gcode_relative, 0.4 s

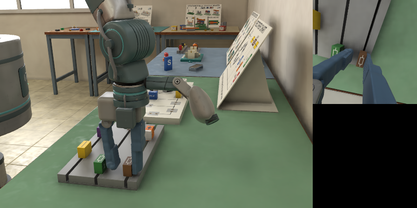R 370 -531 37, 0 0 -100, 84 -54 0, 32. Base. Camera 221 -1076 356, 33 89 -32, 94 -35 -2

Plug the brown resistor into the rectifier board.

G91 G1 X0.2 Y0.0 Z-0.4 A0.0 B0.0 C0.0 S0.0
